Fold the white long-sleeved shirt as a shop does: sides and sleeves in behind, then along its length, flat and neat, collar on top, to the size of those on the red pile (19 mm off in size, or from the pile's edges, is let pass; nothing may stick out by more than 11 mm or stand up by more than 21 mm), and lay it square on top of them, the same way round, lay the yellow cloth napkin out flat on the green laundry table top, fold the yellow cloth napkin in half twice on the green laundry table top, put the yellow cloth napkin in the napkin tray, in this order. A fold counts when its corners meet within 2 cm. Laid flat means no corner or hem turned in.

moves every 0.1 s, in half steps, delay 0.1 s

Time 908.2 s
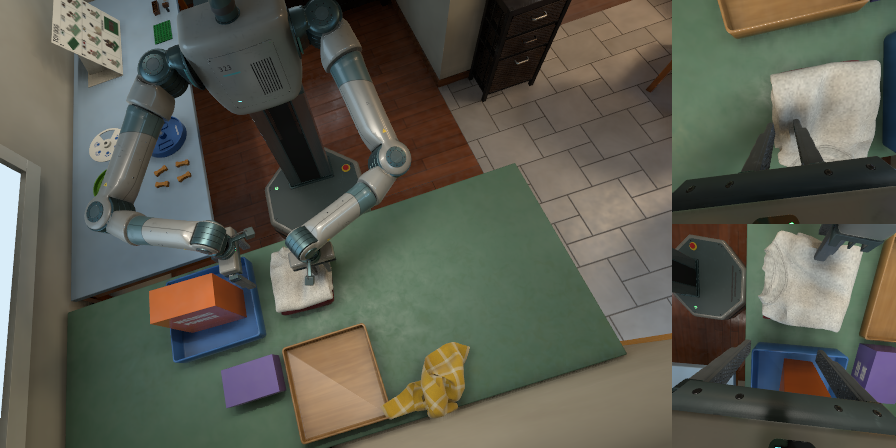C566 R385770327500600500523500403120e304710353 L439790328501600500403501476034e498729390

L498502510
L498502510
L498504512
L498506512
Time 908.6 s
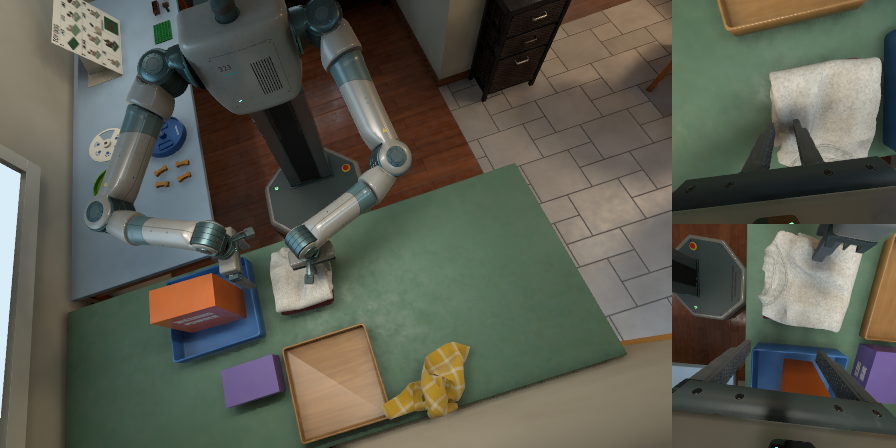C566 R385770327500600500524500403120e304710353 L439790329501600500403501476034e498729390

L498508512
L498508512
L498508512
L498510510
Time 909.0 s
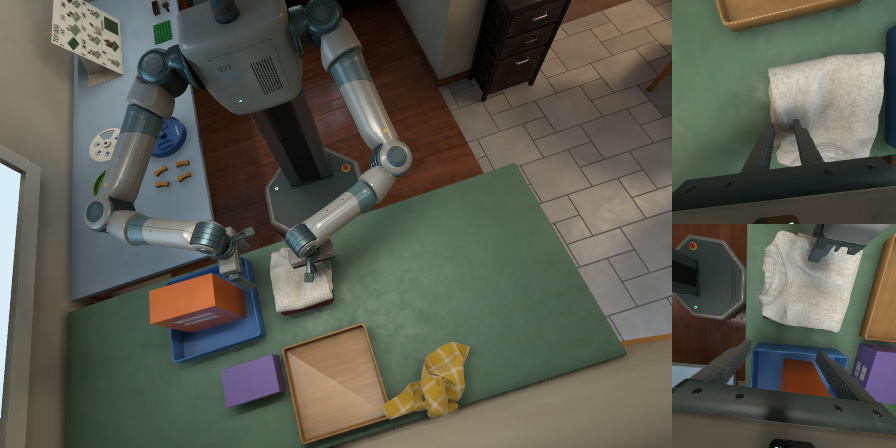C566 R385770327500600500524500403120e304710353 L439792331501600500403501476034e499730390

L498508510
L500506506
L502502504
hold
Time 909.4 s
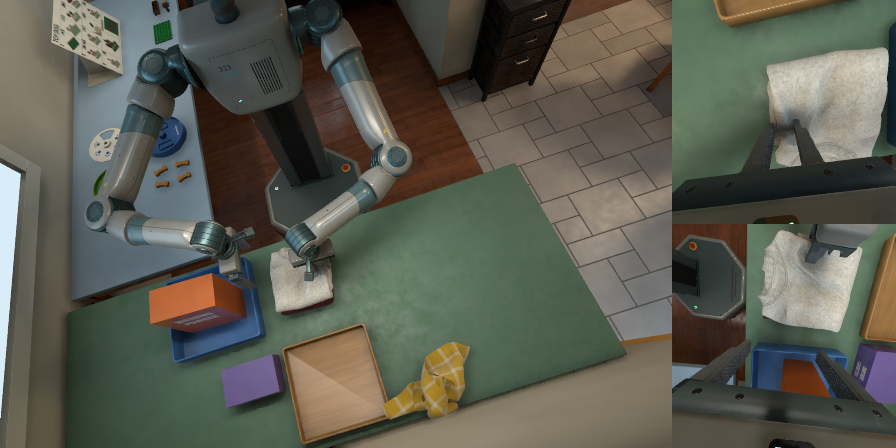C566 R385770327500600500524500403120e304710353 L438793332500600500403501476035e499731391

hold
hold
L502498504500500500496
hold
L502498504500500500496
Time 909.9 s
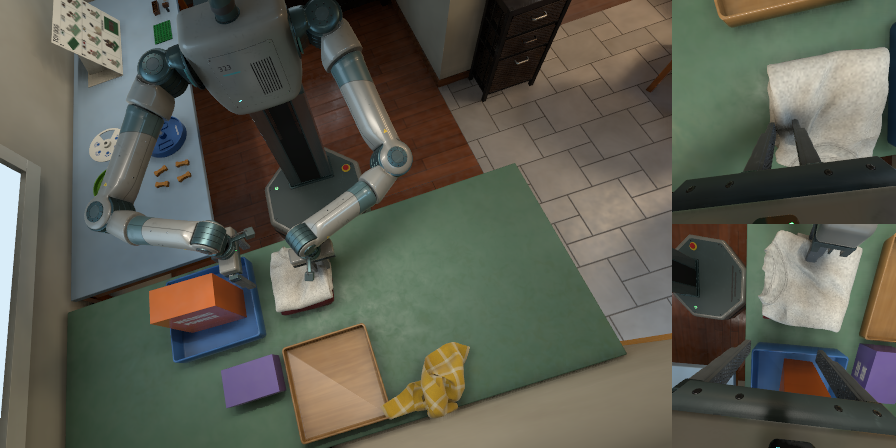C566 R385770327500600500524500403120e304710353 L438794332500600500403501476031e499731391

L502498502
L502498502500500500495
hold
L502498502
